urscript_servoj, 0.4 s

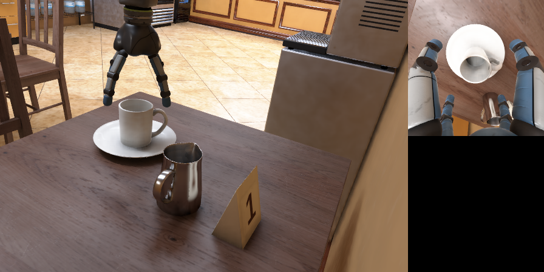R joints -72 -60 -104 84 121 -81 -71, 258 -498 137, 0 0 -100, -77 -64 0, 150, tips 0 -86 147, 86 0 146, 0 86 146, -86 0 146. Camera -464 -422 411, 84 -29 -46, -27 -96 11
servoj([-1.2488, -1.0542, -1.8157, 1.4627, 2.1183, -1.4144, -1.2389])
rq_move(0)
set_thumb([0.000, -0.086, 0.147])
set_index([0.086, 0.000, 0.146])
set_middle([0.000, 0.086, 0.146])
set_ring([-0.086, 0.000, 0.146])

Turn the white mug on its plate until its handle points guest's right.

servoj([-1.2483, -1.0799, -1.8359, 1.4847, 2.0937, -1.3819, -1.2268])
set_thumb([0.000, -0.087, 0.147])
